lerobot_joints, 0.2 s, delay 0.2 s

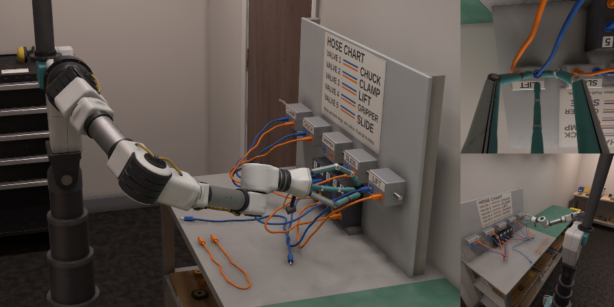R joints 41 68 -68 94 -36 -28 57, 746 -421 218, 98 -3 -22, 14 84 52, 21, tips 0 -17 200, 15 8 199, -15 8 199. Torso joints 455. Base. Camera -143 -2156 1025, 28 90 -34, 96 -29 1
{"j1.pos": 41.4, "j2.pos": 68.3, "j3.pos": -68.2, "j4.pos": 93.6, "j5.pos": -36.0, "j6.pos": -28.0, "j7.pos": 57.5, "grip.pos": 12, "thumb_x.pos": 0.0, "thumb_y.pos": -17.3, "thumb_z.pos": 199.5, "index_x.pos": 15.1, "index_y.pos": 8.4, "index_z.pos": 199.5, "middle_x.pos": -14.5, "middle_y.pos": 8.5, "middle_z.pos": 199.3, "t1.pos": 455.1, "forward.pos": 0.0, "left.pos": 0.0, "turn_left.pos": 0.0}

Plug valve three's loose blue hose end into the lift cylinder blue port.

{"j1.pos": 33.5, "j2.pos": 66.1, "j3.pos": -59.1, "j4.pos": 88.4, "j5.pos": -55.1, "j6.pos": -25.3, "j7.pos": 69.5, "grip.pos": 12, "thumb_x.pos": 0.0, "thumb_y.pos": -17.2, "thumb_z.pos": 199.6, "index_x.pos": 14.8, "index_y.pos": 8.3, "index_z.pos": 199.4, "middle_x.pos": -14.5, "middle_y.pos": 8.5, "middle_z.pos": 199.4, "t1.pos": 454.9, "forward.pos": 0.3, "left.pos": -0.1, "turn_left.pos": 0.0}
